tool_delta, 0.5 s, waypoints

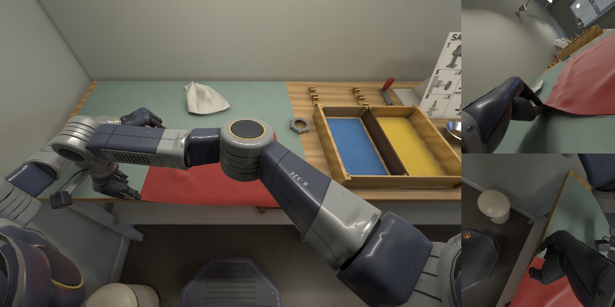R -278 517 213, 47 88 -8, -87 47 15, 20, tips 15 22 124, 15 71 125, 7 43 75, -10 40 66, -22 39 59. L -252 546 489, 56 79 27, -71 62 -34, 0, tips 15 -42 124, 17 -51 125, 6 -45 62, -11 -43 56, -22 -42 51. Base. Head 0 55. Camera 1431, 0 82 57, 100 0 0

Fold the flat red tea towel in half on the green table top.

R499516528500500500499t500500500i500500500m500500500r499500500l500500500 L500499500500500500501t505468483i507532482m500501501r500500500l501501501
